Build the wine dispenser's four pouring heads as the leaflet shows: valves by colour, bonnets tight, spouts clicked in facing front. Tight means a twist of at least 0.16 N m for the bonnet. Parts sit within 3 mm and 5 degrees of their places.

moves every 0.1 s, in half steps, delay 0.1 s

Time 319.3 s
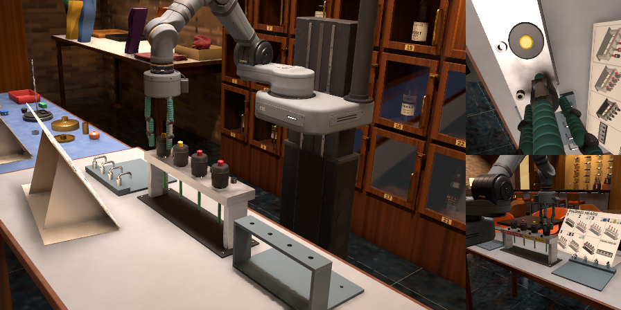C519 R458610595500600500461500408049e491506634

hold
R500500500
hold
R500500500500500500495
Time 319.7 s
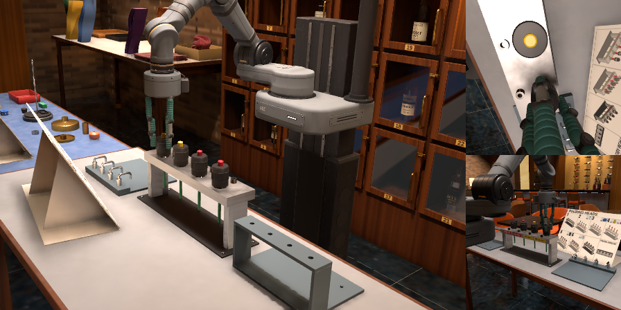C519 R458610596500600500463500407040e491506634

hold
R500500500500514500500
R500500500500536500500
R500500500500562500500
R500500500500588500500
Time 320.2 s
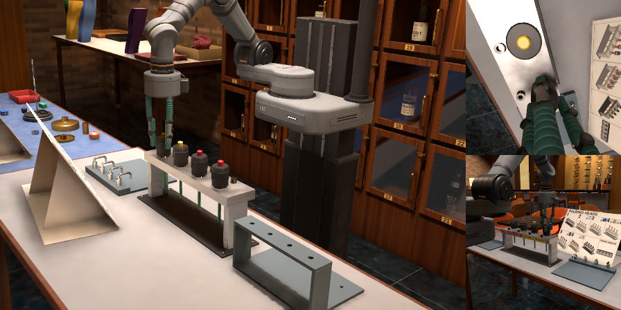C519 R458610596500600500451500413040e491506634

R500500500500604500500
R500500500500608500500
R500500500500608500500
R500500500500608500500
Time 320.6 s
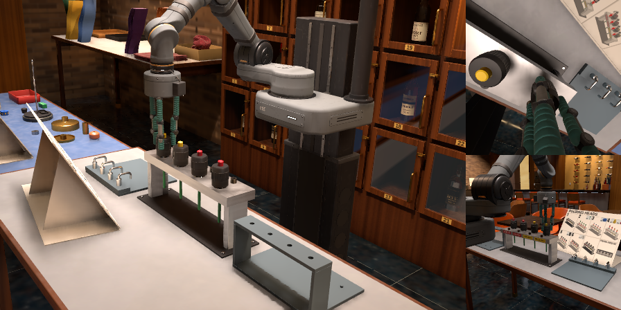C519 R458610596500600500405500469040e491506634

R500500500500608500500
R500500500500610500500
R500500500500608500500
R500500500500608500500
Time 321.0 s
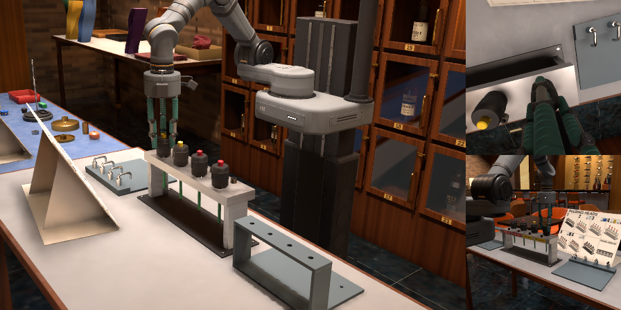C519 R458610596500600500413500549040e491506634

R500500500500610500500
R500500500500610500500
R500500500500608500500
R500500500500608500500
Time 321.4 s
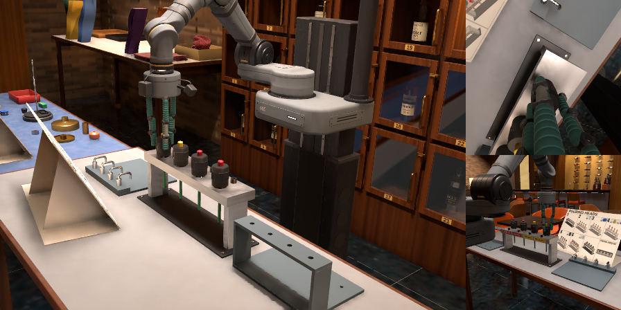C519 R458610596500600500488500599040e491507634

R500500500500608500500
R500500500500610500500
R500500500500610500500e518540514
R500500500500610500500
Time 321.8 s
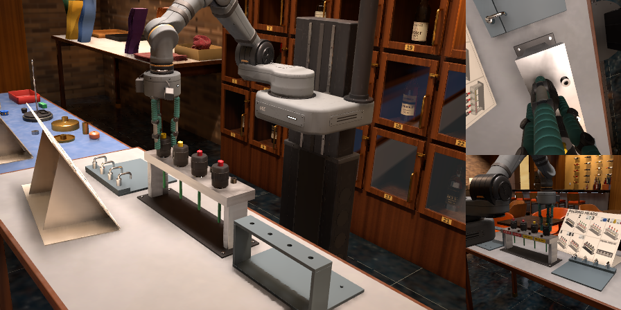C519 R458610596500600500557500582040e491507634

R500500500499612502500
R500500500498616500500
R500500500498614500500
R500500500498614500500e505514505
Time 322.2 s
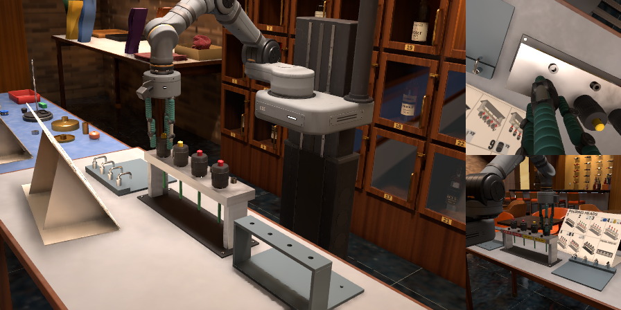C519 R458610596500600500600500505043e494513637

R500500500500602500493
R500500500502578500500
R500500500500554500500
R500500500500526502500
